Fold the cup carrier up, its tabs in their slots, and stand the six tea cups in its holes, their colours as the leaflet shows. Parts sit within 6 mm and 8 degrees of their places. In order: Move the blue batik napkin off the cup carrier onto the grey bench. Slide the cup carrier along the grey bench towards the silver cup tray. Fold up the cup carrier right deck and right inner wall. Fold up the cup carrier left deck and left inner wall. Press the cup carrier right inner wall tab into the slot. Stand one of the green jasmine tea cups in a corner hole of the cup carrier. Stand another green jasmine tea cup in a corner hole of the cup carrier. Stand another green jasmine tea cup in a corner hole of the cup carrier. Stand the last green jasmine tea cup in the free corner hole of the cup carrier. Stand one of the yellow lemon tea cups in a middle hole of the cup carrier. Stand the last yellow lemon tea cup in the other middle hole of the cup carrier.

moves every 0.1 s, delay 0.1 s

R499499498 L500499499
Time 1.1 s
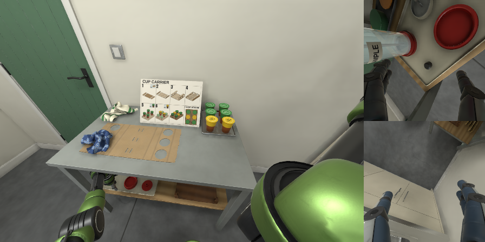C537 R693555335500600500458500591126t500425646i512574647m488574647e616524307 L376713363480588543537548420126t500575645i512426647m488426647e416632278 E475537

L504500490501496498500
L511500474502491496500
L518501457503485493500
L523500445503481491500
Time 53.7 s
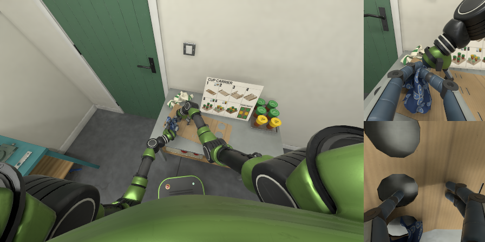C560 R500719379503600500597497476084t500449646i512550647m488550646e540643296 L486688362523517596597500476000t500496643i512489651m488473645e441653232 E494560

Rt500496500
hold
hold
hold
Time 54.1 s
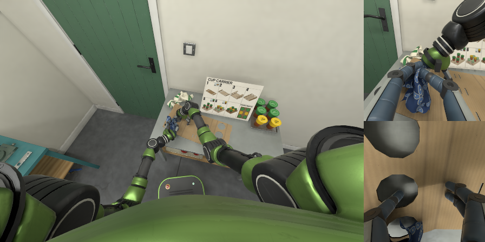C560 R500719379504600500597496476084t500449646i512549647m488549647e540643295 L486688361524518596597500476000t500496643i512489651m488473645e441653231 E494560

Ri500501500m500501501
R502515498499500497500
hold
hold
hold
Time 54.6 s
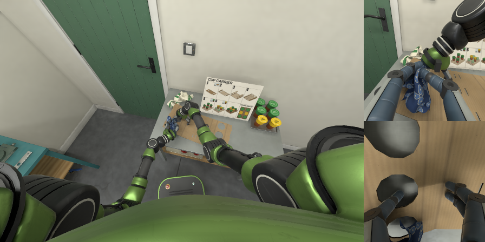C560 R500719379504600499597496476083t500449645i512550647m488549647e540643296 L486687361524517596597500476000t500496643i512489651m488473645e441653231 E494560

Rm500502501
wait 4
Ri500502500
hold
hold
Rm500503500
hold
hold
hold
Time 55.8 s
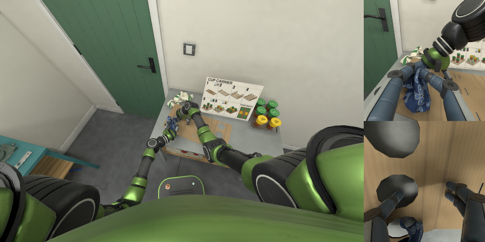C560 R500719379503600499597497476084t500449645i512551647m488550646e540643296 L486687361524517596597500476000t500496643i512489651m488473645e441653231 E494560

Ri500500501
hold
Ri500499501
hold
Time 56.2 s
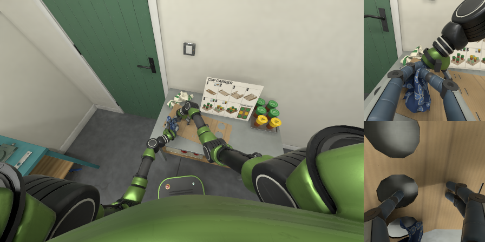C560 R500719379503600499597497476084t500449645i512551647m488550646e540643296 L486687361524517596597500476000t500496643i512489651m488473645e441653231 E494560

hold
Rm500503501
hold
hold
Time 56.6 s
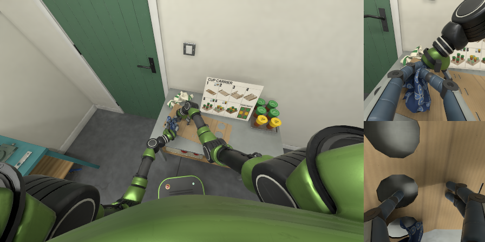C560 R500719379504600500597496476084t500449645i512551647m488550647e540643296 L486687361524517596597500476000t500496643i512489651m488473645e441653231 E494560

Ri500499500
Ri500498500m500504500
hold
hold
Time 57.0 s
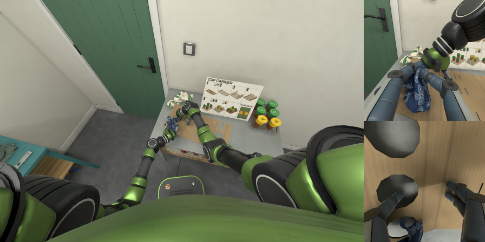C560 R500719379504600499597496477084t500449645i512551647m488550647e540643296 L486687361524517596597500476000t500496643i512489651m488473645e441653231 E494560

hold
hold
hold
hold
